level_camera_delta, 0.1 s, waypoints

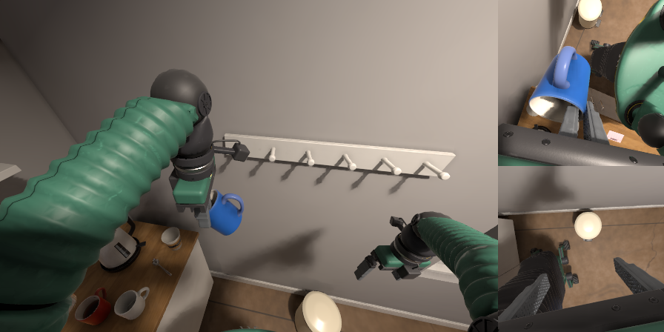R 406 593 202, 0 100 0, 100 0 0, 110. L -99 327 225, -4 100 -1, 1 -1 -100, 10. Base. Head 0 38. Camera 931, 0 61 79, 100 0 0

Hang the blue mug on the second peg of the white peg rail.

R501500498500500500500 L501498497501500500490 B539476432 E495501
